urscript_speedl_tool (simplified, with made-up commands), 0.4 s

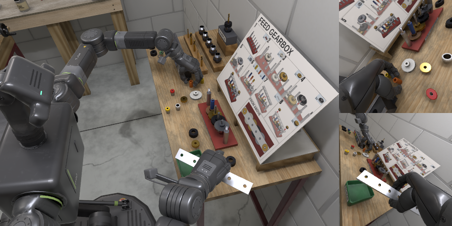R 54 644 353, 20 93 31, 51 -37 77, 26, tips 15 25 124, 24 66 126, 6 67 125, -10 43 56, -22 42 51. L 17 754 849, 0 100 0, -96 0 29, 26, tips 14 -27 124, 24 -67 125, 6 -67 125, -10 -41 62, -21 -39 58. Base. Camera 782, -8 74 66, 99 10 0

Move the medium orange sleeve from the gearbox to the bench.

right: speedl(in_tool([0.000, 0.000, 0.000, 0.00, 0.00, 0.00]), a=5)
right: rq_move(225)
right: set_thumb([0.000, 0.000, 0.000])
right: set_index([0.000, 0.000, 0.000])
right: set_middle([0.000, 0.000, 0.000])
right: set_ring([0.000, 0.000, 0.000])
right: set_little([0.000, 0.000, 0.000])
left: speedl(in_tool([0.000, 0.001, -0.030, 0.00, 0.00, 0.00]), a=5)
left: rq_move(187)
left: set_thumb([0.000, 0.000, 0.000])
left: set_index([0.000, 0.000, 0.000])
left: set_middle([0.000, 0.000, 0.000])
left: set_ring([0.000, 0.000, 0.004])
left: set_little([0.000, 0.001, 0.003])
set_base([0.000, 0.000, 0.000])
